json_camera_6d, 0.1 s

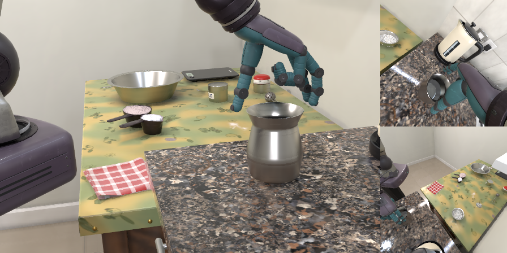R 127 -40 754, 5 95 32, 97 -12 21, 96, tips 15 -12 123, 24 106 124, 6 106 125, -10 40 66, -21 40 60. Camera 483, -5 -95 -32
{"arm": {"position": [0.127, -0.040, 0.754], "rotation": [-0.233, -0.299, 0.925, 0.972, -0.116, 0.207], "gripper": 0.096, "thumb": [0.015, -0.012, 0.123], "index": [0.024, 0.106, 0.124], "middle": [0.006, 0.106, 0.125], "ring": [-0.010, 0.040, 0.066], "little": [-0.021, 0.040, 0.060]}}

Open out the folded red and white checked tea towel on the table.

{"arm": {"position": [0.107, -0.067, 0.761], "rotation": [-0.236, -0.299, 0.925, 0.971, -0.116, 0.211], "gripper": 0.076, "thumb": [0.015, 0.003, 0.125], "index": [0.024, 0.090, 0.125], "middle": [0.006, 0.093, 0.125], "ring": [-0.010, 0.041, 0.066], "little": [-0.021, 0.040, 0.059]}}
